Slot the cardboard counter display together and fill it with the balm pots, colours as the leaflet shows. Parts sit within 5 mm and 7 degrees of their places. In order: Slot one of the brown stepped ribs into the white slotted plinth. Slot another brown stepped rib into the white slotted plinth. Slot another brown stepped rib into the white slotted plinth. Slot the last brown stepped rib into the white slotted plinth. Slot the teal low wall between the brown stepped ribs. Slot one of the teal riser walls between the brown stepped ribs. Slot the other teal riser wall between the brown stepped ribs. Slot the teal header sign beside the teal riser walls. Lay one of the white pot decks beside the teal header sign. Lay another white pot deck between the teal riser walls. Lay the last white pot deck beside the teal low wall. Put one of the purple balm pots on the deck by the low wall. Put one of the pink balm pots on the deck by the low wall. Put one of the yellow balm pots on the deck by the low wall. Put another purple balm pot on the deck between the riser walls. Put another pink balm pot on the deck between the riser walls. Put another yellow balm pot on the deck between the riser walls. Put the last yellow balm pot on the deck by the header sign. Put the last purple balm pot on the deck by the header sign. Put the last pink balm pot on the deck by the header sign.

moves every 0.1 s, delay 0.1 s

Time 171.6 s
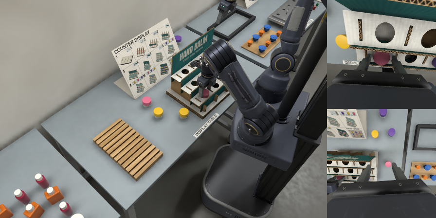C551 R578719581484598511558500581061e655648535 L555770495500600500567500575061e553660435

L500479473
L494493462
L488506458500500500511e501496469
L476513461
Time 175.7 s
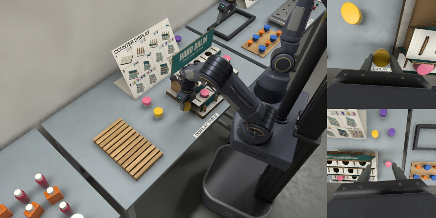C551 R578719581484598512558500581061e655647535 L532771474500600500567500575048e549660418

L538463507
L542468509
L544474514
L545480520
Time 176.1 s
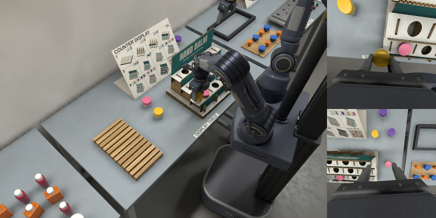C551 R578719581484598512558500581061e654647535 L548758478500600500567500575048e559653415

L544489527
L541496532
L537501538
L531505541e494509543
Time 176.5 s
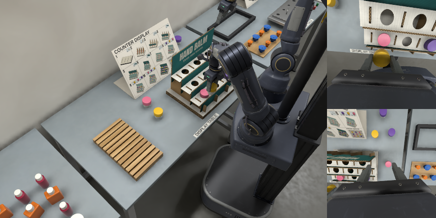C551 R578719581484598512558500581061e654647535 L565755492500600500567500575048e560653427

L526508545e494513547
L519511546e496516547
L510516537
L502519526
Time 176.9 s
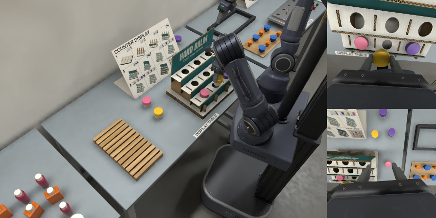C551 R578719581484598512558500581061e654648535 L573760510500600499567500575048e558659446

L499513513
L499504504
hold
hold
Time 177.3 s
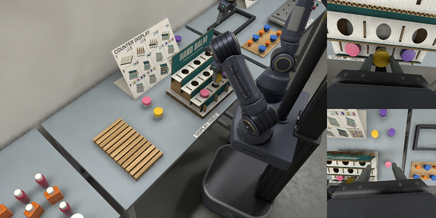C551 R578719581484598512558500581061e655648535 L573764514500600500567500575048e558662450

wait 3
L500499498
hold
hold
L501500498
hold
L500503498
L499509498
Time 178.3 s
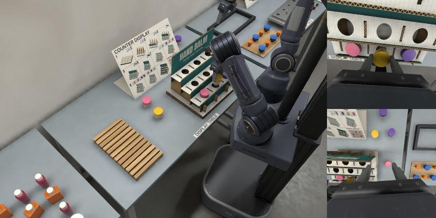C551 R578719581484598511558500581061e654648535 L573764513500600500567500575048e558662450

L499515498
L500518499
L500518499
L500517499
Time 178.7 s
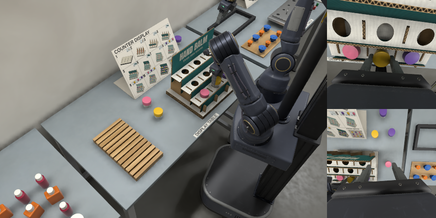C551 R578719581484598511558500581061e654648535 L572770513501600500567500575048e557664453

L500513499
L501506499
hold
hold
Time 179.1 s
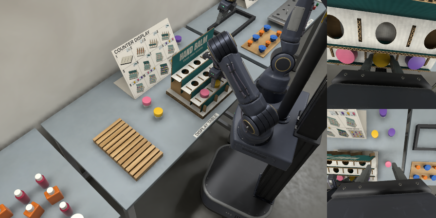C551 R578719581484598511558500581061e654648535 L572775513500600500567500575048e556666455

R495507511500499500511 L500499498500500500513
R488516523500497500500 L500497499
R483526533500496500500 L500484499
R482530535501496501500 L499469497
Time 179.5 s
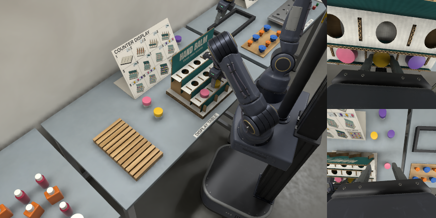C551 R575723588484598511556500583062e646649539 L572774513500600500567500575049e557665454

R484534534501496501500 L492463488501499501500
R484537532501496501500 L483466479501497502500
R484540530501497500500 L475471469501496502500e498485458
R485541528501497500500 L470477464501495502500
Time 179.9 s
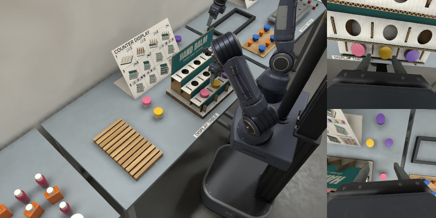C551 R567739602483598510551500586072e631655549 L567760508498600501565500576061e558657439

R486543526500497501500 L467479461501495502500
R487544525500497501500 L468479461501495502500
R488546524501497501500 L467479460501494502500
R489545523 L467479460501494503500
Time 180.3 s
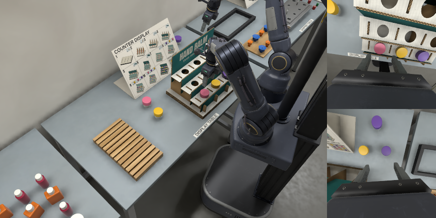C551 R561757614483598509548500588072e620665559 L554751492496600503559500581061e561652420

R491538518501498501500 L467480461501494503500
R493531514 L467479461501495503500
R496516507 L468480461501495502500
R499505502 L468479461501494502500
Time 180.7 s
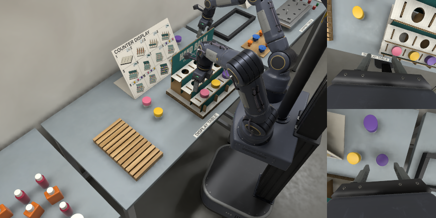C551 R558772621482598509546500589072e614675566 L540742476491600505552501585061e570649405

L467479461501494502500
L467479461501495503500
L467479461501495503500
L468479462501494503500
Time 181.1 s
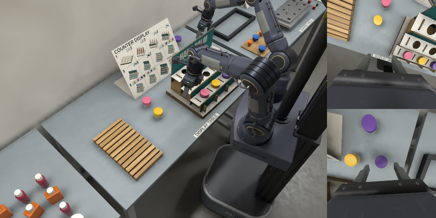C551 R558773621481598510546500589072e614675566 L526734460488599506545500589061e578648397

L467479461501494502500
L466479460501494503500
L467480461501495503500
L468480462501495503500
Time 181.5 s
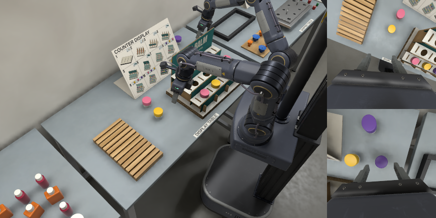C551 R558773621481598510546500589072e614675566 L512725444484599506538500593061e583648394

L473482468501495502500
L479486474500496502500
L489492485500498501500
L497497494
